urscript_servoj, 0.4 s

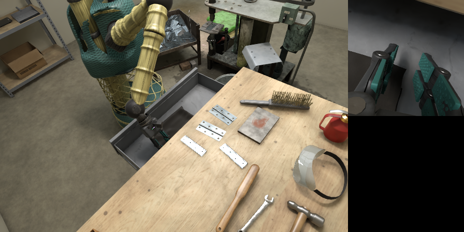R joints 134 27 -79 108 -77 53 -103, 343 -938 796, 46 -40 -79, -70 -71 -5, 36. Torso joints 408. Camera 469 -1481 1673, -7 63 -77, 99 -4 -13
servoj([2.3444, 0.4731, -1.3727, 1.8889, -1.3415, 0.9334, -1.8048])
rq_move(173)
set_torso([0.408])

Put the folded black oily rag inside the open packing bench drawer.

servoj([2.3343, 0.4826, -1.3560, 1.8892, -1.3217, 0.9275, -1.8214])
